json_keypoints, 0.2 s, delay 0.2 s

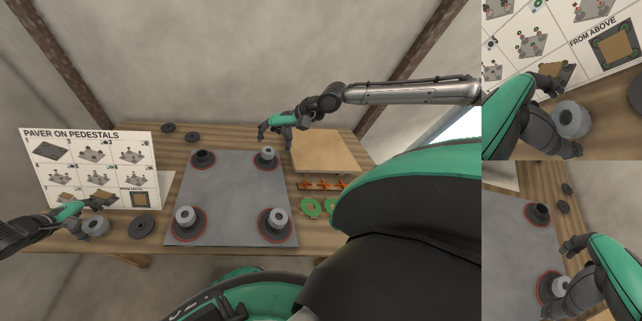R 402 -337 217, 1 1 -100, 91 42 1, 84, tips 15 -3 124, 24 96 125, 6 96 125, -10 40 66, -22 39 59. L 492 283 44, 0 0 -100, -97 23 0, 84, tips 15 2 124, 23 -96 126, 6 -96 125, -10 -40 66, -21 -39 59. Base. Head -28 45. Camera 99 -38 583, 58 -33 -75, -47 -88 3
{"right": {"points": [401.0, -337.5, 336.8, 354.2, -358.4, 216.4, 449.0, -315.0, 217.2], "thumb": [14.7, -2.9, 124.1], "index": [24.0, 96.2, 125.0], "middle": [6.4, 96.3, 124.9], "ring": [-9.7, 40.4, 66.1], "little": [-21.5, 39.0, 59.1]}, "left": {"points": [492.3, 283.8, 164.0, 441.9, 295.5, 44.0, 542.6, 271.2, 44.1], "thumb": [15.3, 2.4, 124.5], "index": [23.4, -96.0, 125.5], "middle": [6.0, -96.4, 125.1], "ring": [-9.8, -39.8, 66.0], "little": [-21.2, -39.0, 59.2]}, "base": [0.0, 0.0, 0.000], "head": [-0.487, 0.785]}

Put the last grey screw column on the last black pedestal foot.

{"right": {"points": [401.0, -337.4, 337.1, 354.0, -358.3, 216.7, 449.2, -314.8, 217.5], "thumb": [14.6, -2.8, 124.1], "index": [23.9, 96.3, 124.9], "middle": [6.3, 97.0, 124.8], "ring": [-9.8, 40.6, 65.3], "little": [-21.3, 39.1, 58.7]}, "left": {"points": [492.8, 283.9, 149.4, 442.5, 295.6, 29.2, 543.6, 271.2, 29.6], "thumb": [15.4, 2.8, 124.4], "index": [23.3, -95.9, 125.5], "middle": [6.1, -96.6, 125.1], "ring": [-9.8, -39.8, 66.1], "little": [-21.0, -39.0, 59.3]}}
